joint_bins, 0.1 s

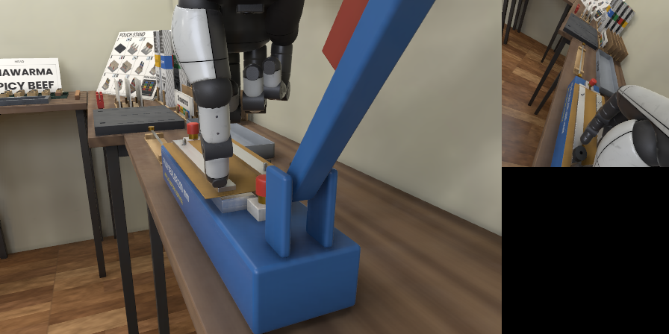R joints 34 13 80 -6 121 -147, 517 -166 102, 0 0 -100, 29 96 -1, 18, tips 21 39 177, 21 95 178, 9 62 105, -14 58 91, -30 56 84. Torso joints 203. Base. Camera 411 -507 205, 37 88 -31, 92 -39 0

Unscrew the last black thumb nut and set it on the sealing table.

130 116 142 144 100 163 34 128 128 128 128 128 128 128 128 128 128 128 128 128 128 128 128 128 128 128
